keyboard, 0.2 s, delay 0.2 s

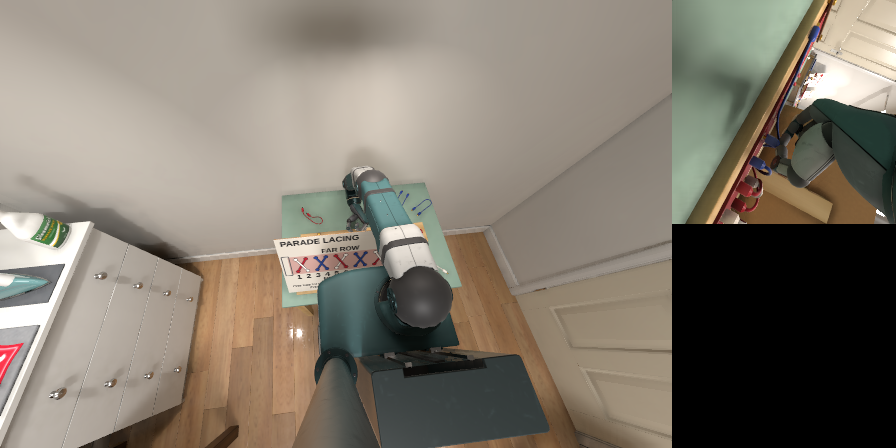R 75 913 406, -46 40 -79, 87 1 -50, 0, tips 18 35 106, 20 49 108, 7 45 63. Base. Head -6 63. Camera 965, 0 89 45, 100 0 0

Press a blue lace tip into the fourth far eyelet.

> f3 s1
